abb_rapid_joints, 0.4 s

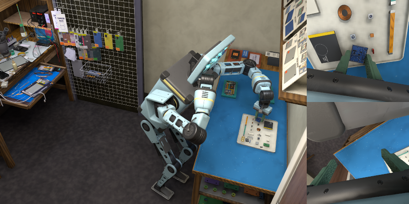R joints 129 27 -50 129 -50 115 -65, 270 -129 1149, 0 0 -100, 0 100 0, 110. L joints 111 57 -88 105 86 -87 133, 498 304 880, 0 -1 -100, -99 10 0, 36. Torso joints 396. Base. Camera 850 -1358 2329, -47 60 -65, 79 61 0
T_ROB_R: MoveAbsJ [129.3,27.1,-50.3,129.0,-50.4,115.3,-65.0], vmax, fine, tool0;
T_ROB_R: g_MoveTo 110.0;
T_ROB_L: MoveAbsJ [110.8,56.8,-87.9,105.1,85.7,-87.3,132.5], vmax, fine, tool0;
T_ROB_L: g_MoveTo 35.6;
Set_torso [396.3];
Set_base [0.0,0.0,0.0];

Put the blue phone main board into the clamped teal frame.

T_ROB_L: MoveAbsJ [114.1,58.7,-85.2,105.6,89.0,-92.1,127.0], vmax, fine, tool0;
T_ROB_L: g_MoveTo 33.4;
Set_base [-0.2,0.0,0.0];
